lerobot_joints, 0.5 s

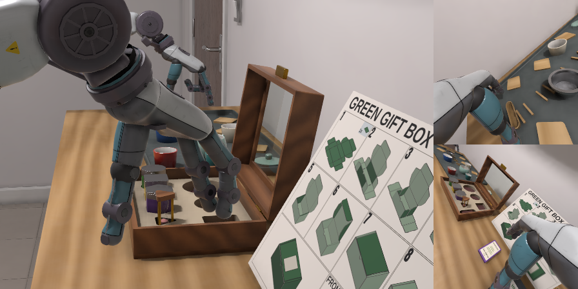R joints 95 88 -49 99 105 -70 -22, 647 -565 165, 0 0 -100, 85 53 0, 119, tips 21 -14 152, 30 130 154, 6 130 155. L joints 127 71 -96 71 100 -51 -13, 834 639 61, 2 0 -100, -98 19 -2, 78, tips 21 10 153, 22 -122 155, 9 -54 93. Torso joints 355. Base. Camera 582 -1235 423, 17 95 -26, 98 -17 1
{"right_j1.pos": 95.0, "right_j2.pos": 88.3, "right_j3.pos": -48.5, "right_j4.pos": 99.3, "right_j5.pos": 104.8, "right_j6.pos": -69.5, "right_j7.pos": -21.9, "right_grip.pos": 100, "right_thumb_x.pos": 21.3, "right_thumb_y.pos": -13.5, "right_thumb_z.pos": 151.9, "right_index_x.pos": 29.9, "right_index_y.pos": 129.6, "right_index_z.pos": 153.6, "right_middle_x.pos": 5.8, "right_middle_y.pos": 130.3, "right_middle_z.pos": 154.5, "left_j1.pos": 126.8, "left_j2.pos": 70.8, "left_j3.pos": -95.6, "left_j4.pos": 71.5, "left_j5.pos": 99.8, "left_j6.pos": -51.3, "left_j7.pos": -13.1, "left_grip.pos": 66, "left_thumb_x.pos": 21.3, "left_thumb_y.pos": 10.3, "left_thumb_z.pos": 152.9, "left_index_x.pos": 21.6, "left_index_y.pos": -122.3, "left_index_z.pos": 154.6, "left_middle_x.pos": 8.6, "left_middle_y.pos": -54.4, "left_middle_z.pos": 93.0, "t1.pos": 355.0, "forward.pos": 0.0, "left.pos": 0.0, "turn_left.pos": 0.0}

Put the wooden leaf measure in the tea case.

{"right_j1.pos": 95.0, "right_j2.pos": 88.3, "right_j3.pos": -48.5, "right_j4.pos": 99.3, "right_j5.pos": 104.8, "right_j6.pos": -69.5, "right_j7.pos": -21.9, "right_grip.pos": 100, "right_thumb_x.pos": 21.3, "right_thumb_y.pos": -13.4, "right_thumb_z.pos": 152.0, "right_index_x.pos": 30.0, "right_index_y.pos": 129.5, "right_index_z.pos": 153.6, "right_middle_x.pos": 5.7, "right_middle_y.pos": 130.2, "right_middle_z.pos": 154.5, "left_j1.pos": 125.6, "left_j2.pos": 70.8, "left_j3.pos": -95.5, "left_j4.pos": 71.5, "left_j5.pos": 99.9, "left_j6.pos": -50.4, "left_j7.pos": -13.3, "left_grip.pos": 52, "left_thumb_x.pos": 21.9, "left_thumb_y.pos": -1.6, "left_thumb_z.pos": 153.6, "left_index_x.pos": 21.7, "left_index_y.pos": -112.1, "left_index_z.pos": 154.8, "left_middle_x.pos": 9.0, "left_middle_y.pos": -54.5, "left_middle_z.pos": 92.6, "t1.pos": 355.0, "forward.pos": 0.0, "left.pos": 0.0, "turn_left.pos": 0.0}
